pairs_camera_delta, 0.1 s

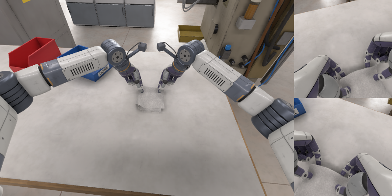R 59 -45 665, -41 83 38, 1 -41 91, 13, tips 15 27 124, 15 67 126, 7 44 74, -10 40 66, -21 39 59. L -25 -45 666, 40 83 37, -1 41 -91, 13, tips 15 -27 125, 15 -66 126, 7 -43 74, -10 -40 66, -22 -39 60. Base. Camera 488, 0 -68 -73

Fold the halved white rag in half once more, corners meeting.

R: position x=+0 y=-9 z=-4 rotation rx=+0.1 ry=+0.1 rz=+0.1 grip=-1 thumb thumb_x=+0 thumb_y=-1 thumb_z=-1 index index_x=+0 index_y=+0 index_z=+0 middle middle_x=+0 middle_y=+0 middle_z=+0 ring ring_x=+0 ring_y=+0 ring_z=+0 little little_x=+0 little_y=+0 little_z=+0 | L: position x=+0 y=-8 z=-5 grip=-1 thumb thumb_x=+0 thumb_y=+0 thumb_z=+0 index index_x=+0 index_y=+0 index_z=+0 middle middle_x=+0 middle_y=+0 middle_z=+0 ring ring_x=+0 ring_y=+0 ring_z=+0 little little_x=+1 little_y=+0 little_z=-1 | base forward=+0 left=+0 turn_left=+0.0
